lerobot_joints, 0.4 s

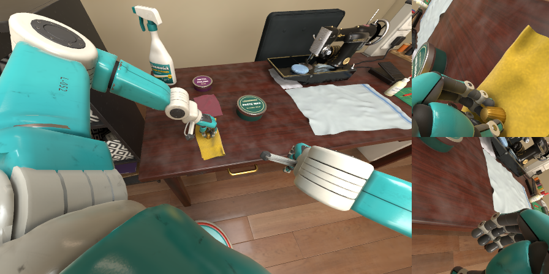R joints 90 33 -94 128 -142 92 -84, 345 -36 834, 9 0 -100, 100 0 9, 30, tips 10 11 82, 14 50 82, 3 51 83, -8 51 80, -18 53 72. L joints -56 117 28 112 78 -14 11, 343 195 766, -1 0 -100, -76 64 0, 10, tips 9 -20 82, 14 -40 83, 2 -39 83, -8 -34 81, -18 -35 72. Torso joints 258. Camera 116 44 1137, 47 34 -81, 58 -81 0
{"right_j1.pos": 90.0, "right_j2.pos": 33.3, "right_j3.pos": -94.0, "right_j4.pos": 128.4, "right_j5.pos": -142.3, "right_j6.pos": 92.0, "right_j7.pos": -84.1, "right_grip.pos": 47, "right_thumb_x.pos": 9.6, "right_thumb_y.pos": 10.8, "right_thumb_z.pos": 82.2, "right_index_x.pos": 13.9, "right_index_y.pos": 50.1, "right_index_z.pos": 82.3, "right_middle_x.pos": 2.6, "right_middle_y.pos": 50.9, "right_middle_z.pos": 82.7, "right_ring_x.pos": -8.2, "right_ring_y.pos": 50.8, "right_ring_z.pos": 80.1, "right_little_x.pos": -17.8, "right_little_y.pos": 52.7, "right_little_z.pos": 72.0, "left_j1.pos": -55.7, "left_j2.pos": 116.5, "left_j3.pos": 27.5, "left_j4.pos": 112.3, "left_j5.pos": 78.1, "left_j6.pos": -13.6, "left_j7.pos": 11.0, "left_grip.pos": 15, "left_thumb_x.pos": 9.4, "left_thumb_y.pos": -20.3, "left_thumb_z.pos": 81.9, "left_index_x.pos": 14.3, "left_index_y.pos": -40.5, "left_index_z.pos": 83.3, "left_middle_x.pos": 2.3, "left_middle_y.pos": -39.4, "left_middle_z.pos": 83.2, "left_ring_x.pos": -8.3, "left_ring_y.pos": -33.6, "left_ring_z.pos": 80.5, "left_little_x.pos": -18.4, "left_little_y.pos": -34.7, "left_little_z.pos": 72.2, "t1.pos": 257.8}

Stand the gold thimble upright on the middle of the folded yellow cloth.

{"right_j1.pos": 90.0, "right_j2.pos": 33.3, "right_j3.pos": -94.0, "right_j4.pos": 128.5, "right_j5.pos": -142.3, "right_j6.pos": 92.0, "right_j7.pos": -84.1, "right_grip.pos": 47, "right_thumb_x.pos": 9.7, "right_thumb_y.pos": 10.5, "right_thumb_z.pos": 82.2, "right_index_x.pos": 13.9, "right_index_y.pos": 49.3, "right_index_z.pos": 82.3, "right_middle_x.pos": 2.6, "right_middle_y.pos": 50.4, "right_middle_z.pos": 82.7, "right_ring_x.pos": -8.1, "right_ring_y.pos": 50.5, "right_ring_z.pos": 80.1, "right_little_x.pos": -17.8, "right_little_y.pos": 52.9, "right_little_z.pos": 72.0, "left_j1.pos": -55.7, "left_j2.pos": 116.5, "left_j3.pos": 27.5, "left_j4.pos": 112.2, "left_j5.pos": 78.1, "left_j6.pos": -13.5, "left_j7.pos": 11.0, "left_grip.pos": 43, "left_thumb_x.pos": 9.0, "left_thumb_y.pos": -13.1, "left_thumb_z.pos": 81.9, "left_index_x.pos": 13.6, "left_index_y.pos": -49.2, "left_index_z.pos": 82.9, "left_middle_x.pos": 2.3, "left_middle_y.pos": -49.0, "left_middle_z.pos": 83.2, "left_ring_x.pos": -8.2, "left_ring_y.pos": -46.1, "left_ring_z.pos": 80.5, "left_little_x.pos": -18.4, "left_little_y.pos": -47.7, "left_little_z.pos": 72.2, "t1.pos": 257.8}
